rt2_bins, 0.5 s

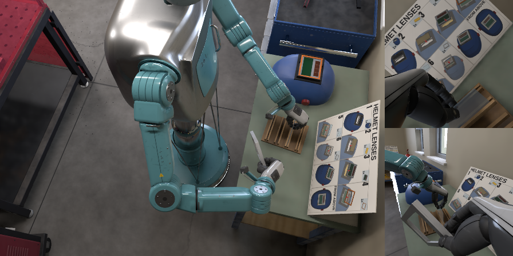R 368 -246 1083, -37 46 -81, 78 62 0, 0, tips 15 40 123, 21 52 125, 3 52 125. L 477 -12 948, 0 0 -100, -99 15 0, 0, tips 15 -40 124, 21 -52 125, 4 -53 125. Base. Camera 275 -651 2244, -15 38 -91, 97 24 -6

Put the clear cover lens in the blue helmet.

0 128 128 128 128 128 128 255 127 127 129 128 128 128 128 128 128 128 128 151 128 128 128 255 128 128 128 128 128 128 128 128 128 128 128 128
